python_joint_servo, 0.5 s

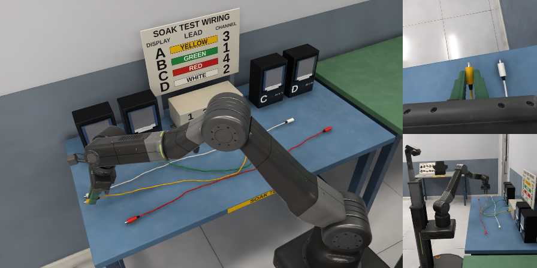R joints -51 52 52 16 54 -38, 526 563 65, 7 45 -89, 99 -14 0, 13. Torso joints 380. Base. Camera -248 545 881, 69 -33 -65, -47 -88 -5
arm.servo_j([-0.894, 0.903, 0.905, 0.287, 0.936, -0.658])
arm.gripper.move(0.013)
torso.move(0.380)
base.move(0.000, 0.000, 0.000)

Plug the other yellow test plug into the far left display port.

arm.servo_j([-0.891, 0.867, 0.963, 0.110, 0.847, -0.239])
arm.gripper.move(0.000)
